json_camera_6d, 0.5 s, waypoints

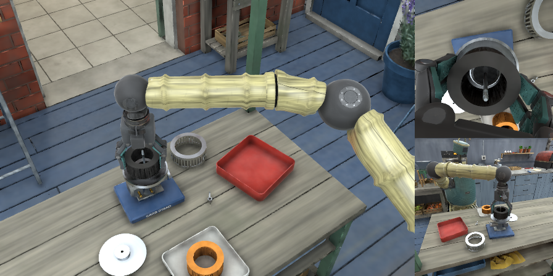R -174 59 1164, -1 71 71, 100 -3 5, 92. Base. Camera 1808, 0 -70 -71
{"arm": {"position": [-0.174, 0.059, 1.164], "rotation": [-0.055, -0.708, 0.704, 0.998, -0.033, 0.045], "gripper": 0.092}, "base": [0.000, 0.000, 0.000]}

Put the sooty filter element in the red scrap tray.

{"arm": {"position": [-0.127, -0.010, 1.114], "rotation": [-0.056, -0.709, 0.703, 0.998, -0.032, 0.047], "gripper": 0.090}, "base": [0.000, 0.000, 0.000]}
